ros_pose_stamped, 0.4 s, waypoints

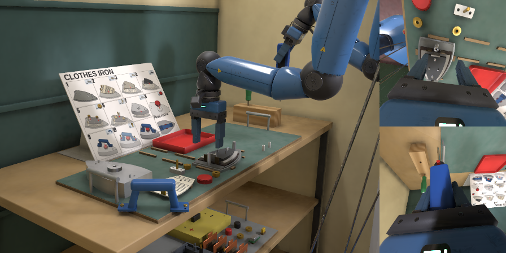R 463 -280 289, 50 8 -86, -17 99 0, 46. L 462 204 82, 0 0 -100, 100 0 0, 69. Base. Camera -165 1154 427, 57 -78 -26, -81 -59 1
right_pose: {position: {x: 0.4630, y: -0.2795, z: 0.2890}, orientation: {x: -0.083, y: 0.962, z: 0.021, w: 0.259}}
right_gripper: {position: 0.0461}
left_pose: {position: {x: 0.4618, y: 0.2043, z: 0.0824}, orientation: {x: -0.706, y: -0.708, z: 0.000, w: 0.000}}
left_gripper: {position: 0.0693}
base: {forward: 0.0000, left: 0.0000, turn_left: 0.000}

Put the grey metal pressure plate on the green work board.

right_pose: {position: {x: 0.4625, y: -0.2795, z: 0.2901}, orientation: {x: -0.083, y: 0.962, z: 0.021, w: 0.260}}
right_gripper: {position: 0.0361}
left_pose: {position: {x: 0.4415, y: 0.1477, z: 0.0743}, orientation: {x: -0.706, y: -0.708, z: 0.002, w: -0.001}}
left_gripper: {position: 0.0719}
